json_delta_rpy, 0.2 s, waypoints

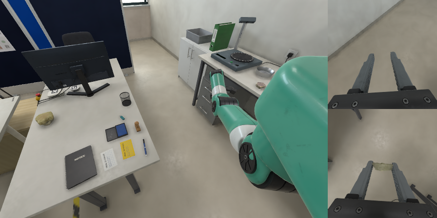R -104 -665 196, -30 19 -93, 55 84 0, 43. L 390 753 419, 20 74 -64, 96 -26 0, 37. Base. Head -86 45. Camera 205 -81 787, 5 -70 -71, -100 -7 0

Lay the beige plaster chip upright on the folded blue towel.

{"right": {"position": {"x": 0.7, "y": -0.5, "z": 0.6}, "rotation": {"roll": -0.1, "pitch": 0.1, "yaw": 0.1}, "grip": 0.47}, "left": {"position": {"x": 0.2, "y": -0.3, "z": -0.1}, "rotation": {"roll": 0.0, "pitch": -0.2, "yaw": -0.1}}, "base": {"forward": -35.4, "left": 54.6, "turn_left": -4.9}, "head": {"pan": 0.2, "tilt": 0.0}}
